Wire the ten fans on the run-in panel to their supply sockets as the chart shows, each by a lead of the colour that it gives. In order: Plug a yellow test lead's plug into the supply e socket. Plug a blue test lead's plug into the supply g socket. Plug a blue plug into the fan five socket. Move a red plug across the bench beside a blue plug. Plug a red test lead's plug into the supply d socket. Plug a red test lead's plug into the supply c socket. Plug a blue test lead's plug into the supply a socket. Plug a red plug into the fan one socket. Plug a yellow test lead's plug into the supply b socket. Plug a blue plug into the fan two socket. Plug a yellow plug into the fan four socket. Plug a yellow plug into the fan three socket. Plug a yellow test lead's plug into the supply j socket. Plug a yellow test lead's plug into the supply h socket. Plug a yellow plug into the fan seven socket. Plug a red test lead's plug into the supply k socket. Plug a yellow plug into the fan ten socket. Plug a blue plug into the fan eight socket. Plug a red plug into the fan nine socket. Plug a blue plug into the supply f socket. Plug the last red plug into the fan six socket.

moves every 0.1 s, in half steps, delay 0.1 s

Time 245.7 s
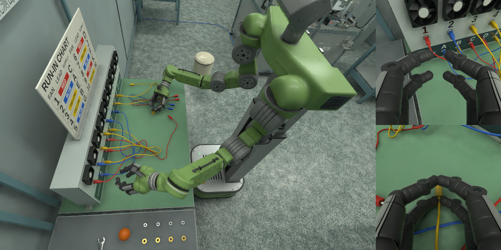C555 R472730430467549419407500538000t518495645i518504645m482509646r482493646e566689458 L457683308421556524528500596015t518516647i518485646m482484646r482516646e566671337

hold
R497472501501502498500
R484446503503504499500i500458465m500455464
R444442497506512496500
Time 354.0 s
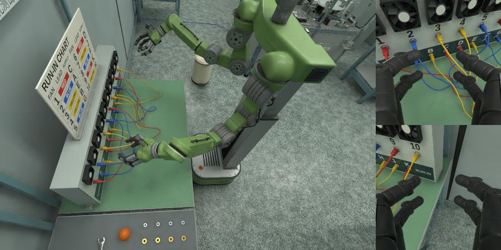C555 R444683510424556467459500591049t518467647i518533647m482533646r482467647e556670496 L455683337420555524528500596050t518533647i518467646m482467647r482533647e559686362

hold
hold
R504498501
R504498501
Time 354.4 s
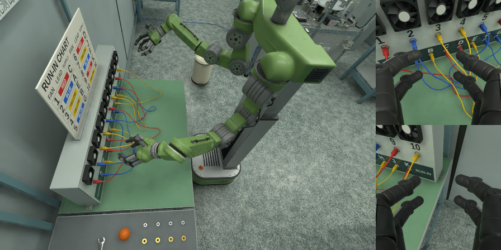C555 R444683510424556467459499591049t518467647i518533647m482533646r482467647e556670496 L455683337420555524528500596050t518533647i518467646m482467647r482533647e559686362

R504498501
hold
L502498501
hold
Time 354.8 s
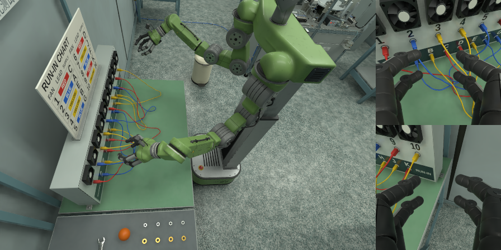C555 R444683511424556467459500591049t518467647i518533647m482533646r482467647e556670496 L455683337420555524528500596050t518533647i518467646m482467647r482533647e559686362

hold
hold
hold
hold
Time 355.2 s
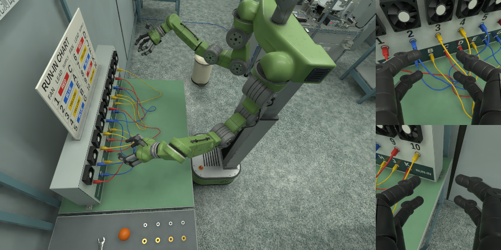C555 R444683511424556467459500591049t518467647i518533647m482533646r482467647e556670496 L455683337420555524528500596050t518533647i518467646m482467647r482533647e559686362

done
